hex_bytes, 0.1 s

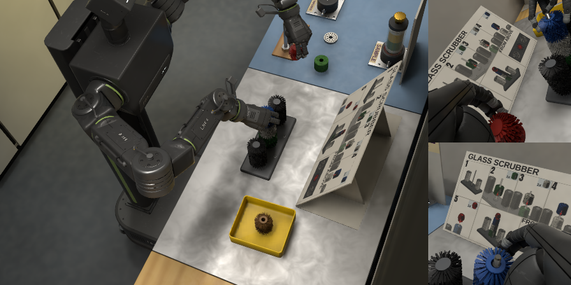R -30 1380 940, 21 87 46, 91 0 -42, 42, tips 13 10 104, 21 65 105, 5 66 105, -9 36 47, -18 35 42. L 73 1353 1153, 0 100 0, -48 0 88, 34, tips 12 -14 104, 19 -61 105, 5 -61 105, -9 -36 47, -18 -35 42. Base. Camera 1555, -11 84 53, 99 13 0

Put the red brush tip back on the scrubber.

80080080080080080070B8007F48017FA80C800800812801800800800800800800800800800800800800C32800800800800800800800800800800800800800800800800800800
